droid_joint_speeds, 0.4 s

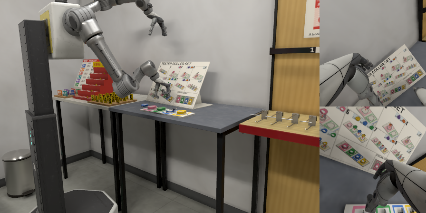R joints 21 20 -38 101 0 -81 59, 623 -146 921, -1 6 -100, 98 -19 -2, 32, tips 14 18 124, 17 84 125, 7 47 80, -11 43 71. L joints 114 37 -89 78 -95 72 -112, 676 -40 1346, 0 0 -100, -100 0 0, 104, tips 9 10 133, 25 -112 135, 7 -113 135, -11 -113 131. Torso joints 893. Base. Camera -373 -1526 1196, 57 80 -19, 81 -58 -3

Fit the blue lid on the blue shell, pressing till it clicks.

[0.05, 0.20, -0.12, 0.09, 0.46, 0.37, -0.58, 0.69, 0.000, 0.000, 0.000, 0.000, 0.000, 0.000, 0.000, 0.000, 0.000, 0.000, 0.000, 0.000, -0.01, 0.00, 0.00, -0.01, 0.00, 0.00, -0.01, 0.00, 0.000, 0.000, 0.000, 0.000, 0.000, 0.000, 0.000, 0.000, 0.000, 0.000, 0.000, 0.000, 0.000, 0.000, 0.000, 0.000]
